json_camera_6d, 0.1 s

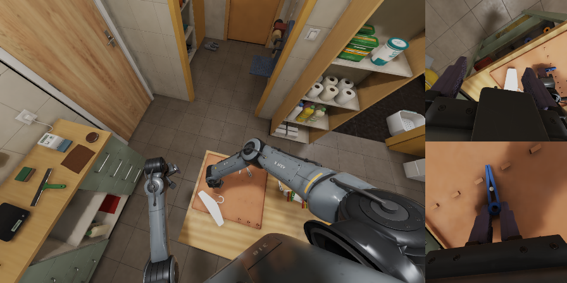R 31 275 989, 11 26 96, 84 50 -22, 18. L -232 186 766, 0 41 91, 86 -46 21, 94. Base. Camera 1042, 0 -41 -91
{"right": {"position": [0.031, 0.275, 0.989], "rotation": [0.536, -0.829, 0.161, 0.838, 0.498, -0.225], "gripper": 0.018}, "left": {"position": [-0.232, 0.186, 0.766], "rotation": [-0.509, -0.785, 0.352, 0.861, -0.465, 0.208], "gripper": 0.094}, "base": [0.000, 0.000, 0.000]}

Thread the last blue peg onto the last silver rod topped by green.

{"right": {"position": [0.049, 0.265, 0.965], "rotation": [0.625, -0.766, 0.150, 0.774, 0.583, -0.245], "gripper": 0.009}, "left": {"position": [-0.232, 0.186, 0.766], "rotation": [-0.509, -0.786, 0.352, 0.861, -0.464, 0.208], "gripper": 0.094}, "base": [0.000, 0.000, 0.000]}
